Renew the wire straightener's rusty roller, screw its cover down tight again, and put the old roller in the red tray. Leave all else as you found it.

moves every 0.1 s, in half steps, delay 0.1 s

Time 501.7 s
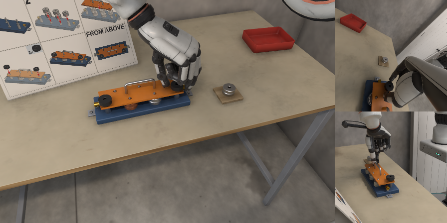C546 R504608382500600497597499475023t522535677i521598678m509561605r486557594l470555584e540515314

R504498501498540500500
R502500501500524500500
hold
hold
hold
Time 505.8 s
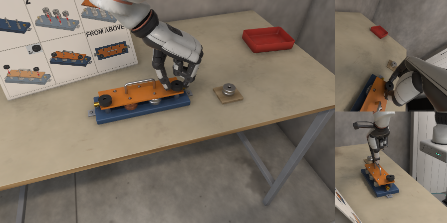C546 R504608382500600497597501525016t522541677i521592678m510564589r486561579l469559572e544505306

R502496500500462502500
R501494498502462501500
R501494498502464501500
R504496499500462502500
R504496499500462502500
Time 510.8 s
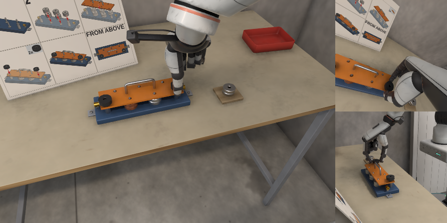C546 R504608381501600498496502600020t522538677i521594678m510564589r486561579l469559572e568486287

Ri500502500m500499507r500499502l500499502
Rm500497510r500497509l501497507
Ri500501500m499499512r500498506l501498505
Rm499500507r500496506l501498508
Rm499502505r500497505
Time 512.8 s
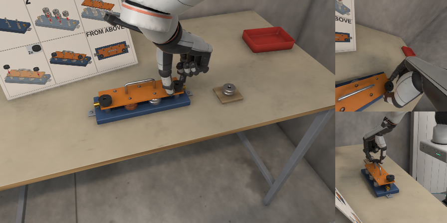C546 R504608382500600497558502581023t521535677i522598678m509561605r486557594l470555585e557491293

R502500500500536498500
R502498500500536498500
R502498500498538499500
R502500500498530499500
hold
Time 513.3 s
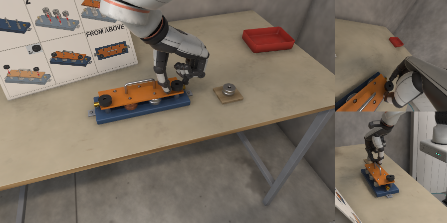C546 R504608382500600497581502559023t521535677i522598678m509561605r486557594l470555585e550497299

R502498500500502500500
hold
R504498499
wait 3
R502498500t500506500i500495500
hold
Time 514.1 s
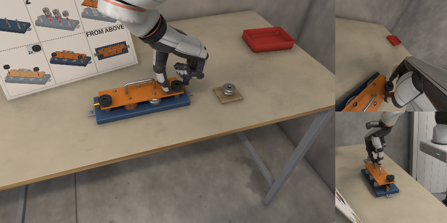C546 R504608382500600497585501553023t521535677i522598678m509561605r486557594l470555585e549499300

Ri500495500
Rt500500499i500495500
Ri500498500
Rt500505499i500496499m500500499l501500499
Rt501509499i501493498m500500496r500501497l501501497
Rt501512498i501490497m500499495r500500496l501501496
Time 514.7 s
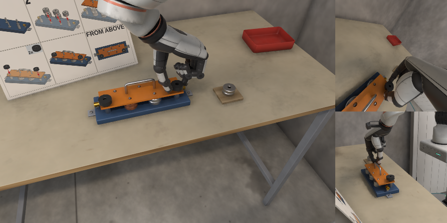C546 R504608382500600497585501553016t521539676i522592678m509561605r486557593l470555584e549499300

Rm500500495r500500496l501501496
Rm500500495r500500496l501501496
Rm500500495r500500496
Rm500500496r499501496l500500497
Rm500500496r499501496l500500497
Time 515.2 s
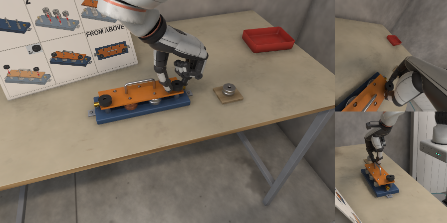C546 R504608382500600497585502553015t522541677i522592678m509561597r486557587l471557578e549499300

Rm500500496r500501496l500501497
Rm500500496r500501496l500501497
hold
Rm500502498r499502498l500501498
R504498499500494500500
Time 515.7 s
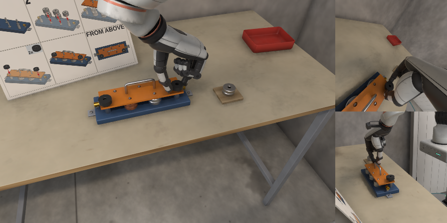C546 R504608382500600497585502553015t522541677i522592678m510562591r486558581l469558574e549499300

R504498499500478500500
R502498500500466502500m500501499r500502498
R502496500500462502500
R504498499500462502500
R504498499502464501500
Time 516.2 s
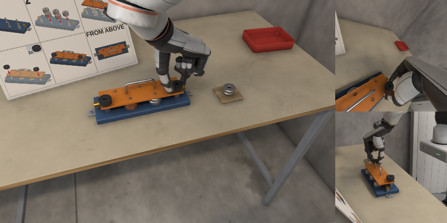C546 R504608382501600496569502573016t522540677i521592678m510564589r486561579l469559572e552495297

R503496497502464501500
R501496498500464502500
R504496499500462502500
R504496499500464502500
R504496499500464502500
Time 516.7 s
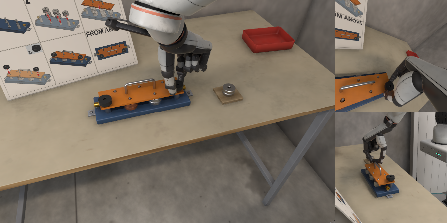C546 R504608382501600497539502592016t523541677i521592678m510564589r486561579l469559572e559490292

R504496499500464502500
R503496497501466504500t499511498
R504496499501466504500
R504496499500466502500
R504496499500470502500
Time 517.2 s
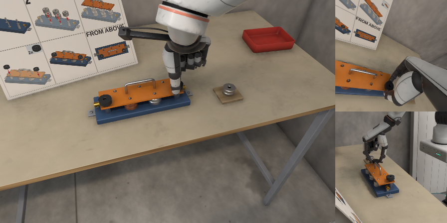C546 R504608381501600497506503600016t522541677i521592678m510564589r486561579l469559572e566487288

hold
hold
R502498500500500500500
Rt498510497
R502496500
hold
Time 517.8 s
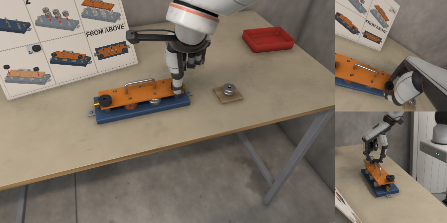C546 R504608381501600497496503600016t522541677i521592678m510564589r486561579l469559572e568486287

R504494499
hold
R502498500
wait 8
Rt501510498
hold
hold
hold
hold
hold
hold
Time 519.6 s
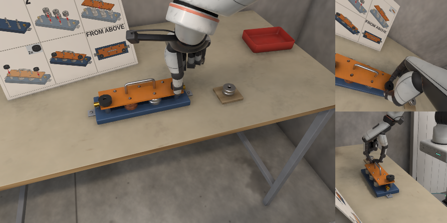C546 R504608381501600497496503600016t522541677i521592678m510564589r486561579l469559572e568486287

hold
Rt500505499i501495499
Rt500499500i500499500
Ri500501500
Rt500499500i500502500
Rt500498500i500502500
Rt500497500i500503500
Rt500497500
Rt500497500m500499506r500498505l500500503
Rm499499508l500499505
Rt500499500m499499508r500497510l501496506
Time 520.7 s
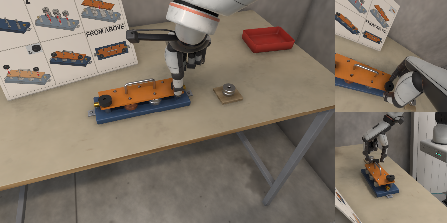C546 R504608381501600497496503600023t522535677i521597678m510563593r486560582l469559574e568486287

Rm500500504r500499506l501498507
Rm500500503r500500505l500500504
Rm500500503r500500503l500501504
Rm500500503r500500503
Rm500500503l501499503
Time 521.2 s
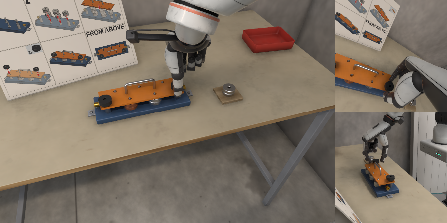C546 R504608381501600497496503600024t522535677i522598678m509562600r486558591l469557583e568486287

Rm500500503r500499502l501499501
Rm500500503l501499501
Rm500500503
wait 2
R502498500500508500500
R502498500500522500500
R502498500500534500500
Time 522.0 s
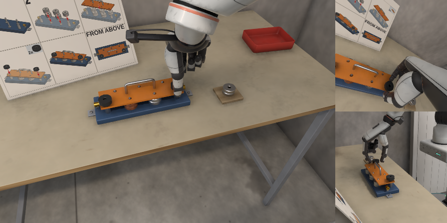C546 R504608381501600497498503600024t522535677i522598678m509562605r486557594l470555585e568486287

R502500500500536498500
R502500500500536498500
R501500498500536498500
R504498499500536498500
R502498500500536498500
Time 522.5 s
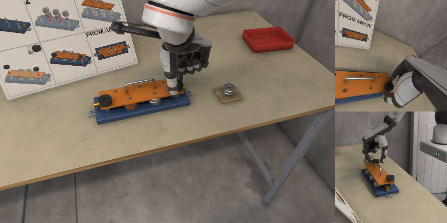C546 R504608381500600497531503595024t522535677i522598678m509562605r486557594l470555585e562488290

R502500500500536498500
R502500500500536498500
R502498500500536498500
R502498500500536498500
R504500499498536499500
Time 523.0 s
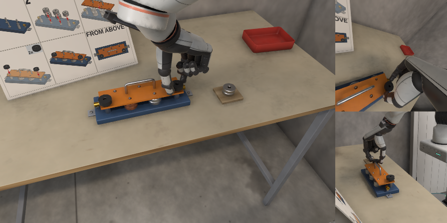C546 R504608382500600497562502578024t522535677i522598678m509562605r486557594l470555585e555493294

R504500499498538499500
R502498500500538498500
R501498498500538498500
R501500498500538498500
R502500500498538499500
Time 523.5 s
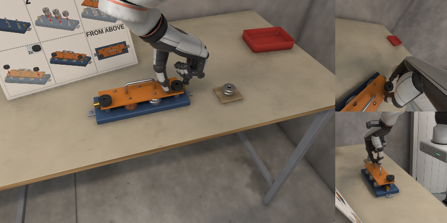C546 R504608382500600496584502554024t522535677i522598678m509562605r486557594l470555585e549499300

R502500501498538499500
R504498501500538500500
R504498499500538500500
R504498499498538499500
R504500499498540499500
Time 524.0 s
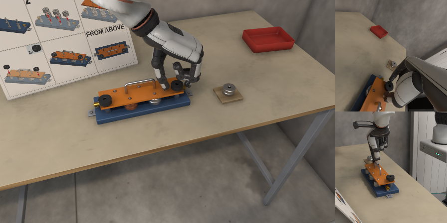C546 R504608382499600496599501517024t522535677i522598678m509562605r486557594l470555585e543506307

R504500501500540500500
R504500501500540500500
R502500500498544499500
R502500500498544499500
R504500499500546500500
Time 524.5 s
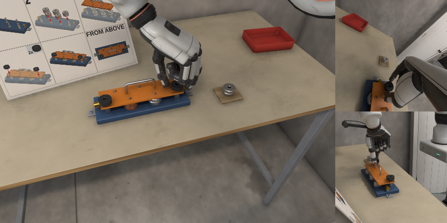C546 R504608382499600496597500477024t522535677i522598678m509562605r486557594l470555585e540515315

R504498499500536500500
R502498500498518500500
hold
hold
R504498499
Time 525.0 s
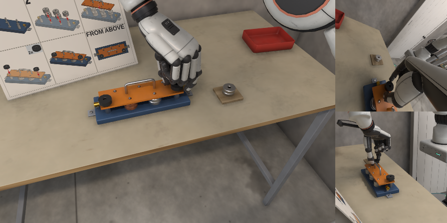C546 R504608383499600496588499453024t522535677i522598678m509562605r486557594l470555585e540521320

hold
hold
R502498500
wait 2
Rt500503500i500498500
Rt500506500i500495500
Ri500495500
Rt500505500i500495500
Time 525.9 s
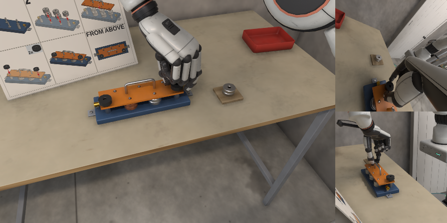C546 R505608383499600496588499453020t522538677i522596678m509562605r486557594l470555585e540521320

Rt499500500i500495500
Rt500503499i500497499
Rt500507498i500494498m500500498r500500498l500500498
Rt500511497i501491497m500500495r500500496l501500496
Ri501490497r500500496
Rt500511498m500500495r500500496l501501496
Rm500500496r500500496l501501496
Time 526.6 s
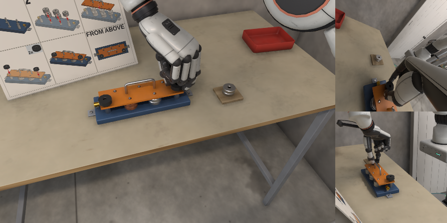C546 R504608383499600496588499453015t522540676i521592678m509562601r486557590l470555581e540521320

Rm500500496r500500496
Rm500500496r500501496l500501497
Rm500500496r500501496l500501497
Rm500500496r499501496l500501497
Rm500500496r499501497l500501497
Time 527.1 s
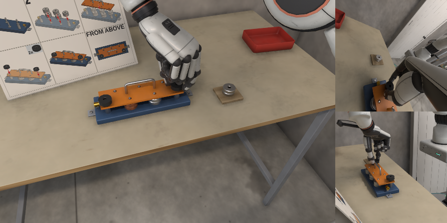C546 R504608383499600496588499453015t521541677i521592678m510562594r487558584l470557576e540521320

hold
Rm499501497r500502498l500501498
hold
hold
R504498499500492500500m500501500r499502499l500501500
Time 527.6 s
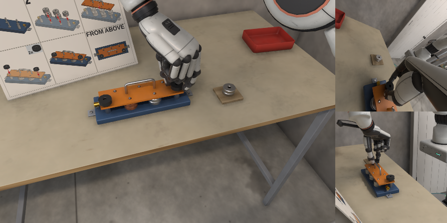C546 R504608383499600496588499453016t521541677i521592678m509563589r486559580l469559573e540521320

R504498499500474502500
R501498498500460502500
R501498498502456500500
R502496500502454500500
R502496500500456502500
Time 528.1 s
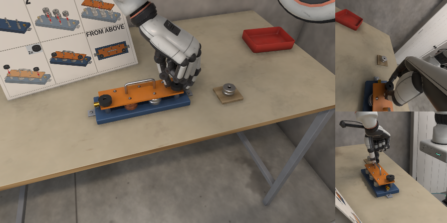C546 R504608383499600496597500477016t522541677i521592678m509564589r485561579l469560572e541515315

R504496499500458502500
R503496497502460500500
R501496498502460500500
R502494500500460502500
R502494500500460502500
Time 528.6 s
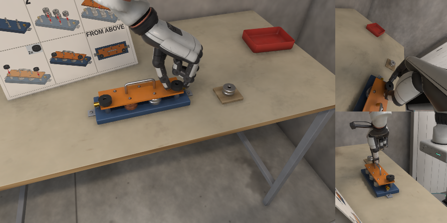C546 R504608382500600495598501517016t522540677i521592678m509564589r485561579l469560572e543507308

R501496498502460501500
R501496498502462501500
R504494499502462501500
R504494499500462502500
R501494498500462502500
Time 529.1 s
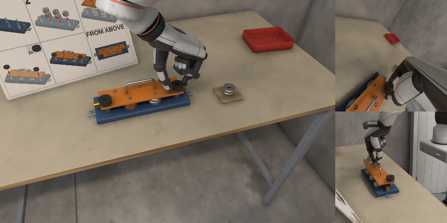C546 R504608382500600495587502549016t522541677i521592678m509564589r485561579l469560572e548499301

R501496498502464501500
R503496497502464501500
R502494500500462502500
R502494500500462502500
R504494499500464502500
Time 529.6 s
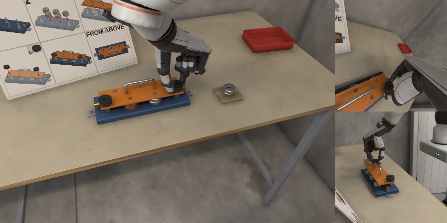C546 R504608382501600496561503579016t522541677i521592678m509564589r485561579l469560572e555493295

R504494499500464502500
R502494500502464501500
R502494500503464503500
R504494499501466504500
R504494499500466502500
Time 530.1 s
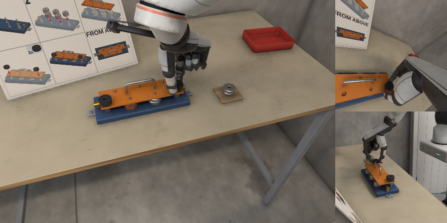C546 R504608382502600497531503595016t522541677i521592678m509564589r485561579l469560572e562489290

R502494500500466502500
R504494499500464502500
R504494499501468504500
R504494501500482502500
hold
